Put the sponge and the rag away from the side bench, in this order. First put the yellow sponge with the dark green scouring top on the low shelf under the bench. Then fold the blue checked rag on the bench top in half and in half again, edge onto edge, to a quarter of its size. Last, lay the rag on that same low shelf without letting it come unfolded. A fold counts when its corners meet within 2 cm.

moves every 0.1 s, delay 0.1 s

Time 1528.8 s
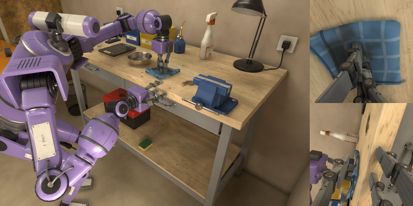C533 R504620465567504574497600497045e418648355 L510618514499600500425499434000e456571579

L510500475500497500500
L510501475500497499500
L510501475500497499500
L510500474500497500500e513498478
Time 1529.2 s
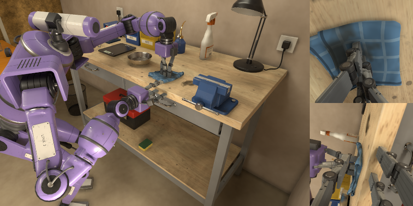C533 R504620465567504574497600497045e418648355 L514618503500600500428500431000e464571570

L510500474500497500500e512495477
L509501474500497499500
L507500475500497499500
L504500479
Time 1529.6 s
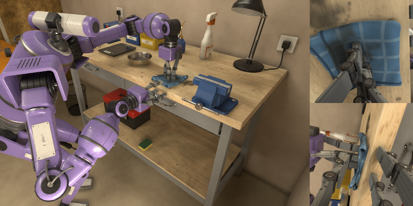C533 R504620465567504574497600497045e418647355 L518618491500600500431500427000e469570560

L501501483499499500500
L498501487499499500500
L496500489
L494500488
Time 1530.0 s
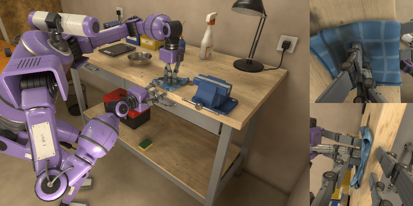C533 R504620465567504574497600497045e418647355 L518618484499600500433500426000e472570553

L494500489
L495500491
L496501494
L498500497
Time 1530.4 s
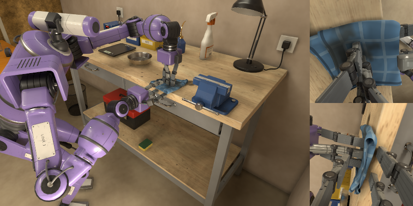C533 R504620465567504574497600497045e418647355 L516618480500600500433500426000e473570551

L499500499
hold
hold
L499501499
L498501498
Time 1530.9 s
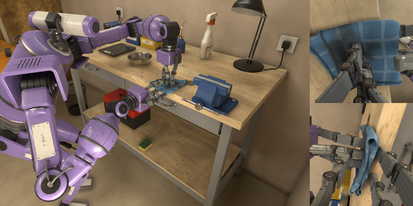C533 R504620465567504574497600497045e418647355 L516618479500600500433500426000e473570551

L497501497
R500500500500500500491 L497501496
R500501500 L497501496
R500502500500500500481
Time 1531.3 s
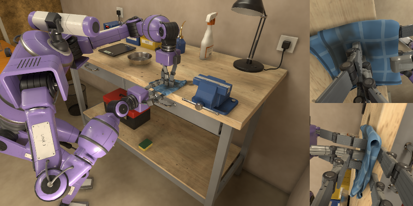C533 R504620465567504574497600497045e418647355 L514618478500600500433500426000e473570550

R501503500 L499501499
R501503500500500500473
R500503500
R501503501501500500492
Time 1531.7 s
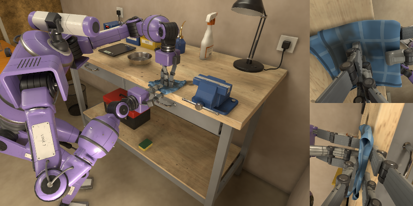C533 R504621465567504574497600497015e417648355 L514618477500600500433500426000e473570550

R501504501
R501504501500500500497
R501503501
R501501501500500500507
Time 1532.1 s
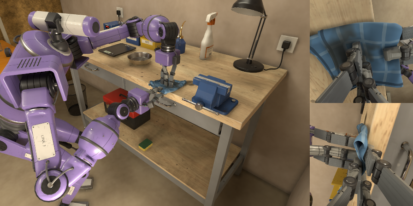C533 R505622466567504574497600497001e417649356 L514618477500600500433500426000e473570550

hold
hold
hold
hold
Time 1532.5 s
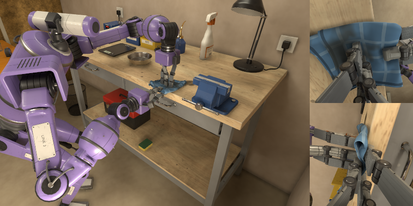C533 R505623466567504574497600497004e417650356 L514618477500600500433500426000e473570550

R500500500500500500495
hold
hold
hold
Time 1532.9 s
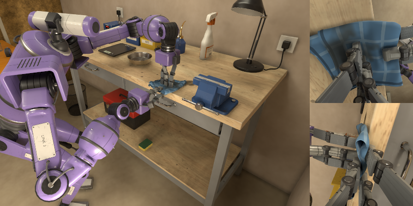C533 R505623466567504574497600497001e417650356 L514618477500600500433500426000e473570550

hold
hold
hold
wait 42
L501490500
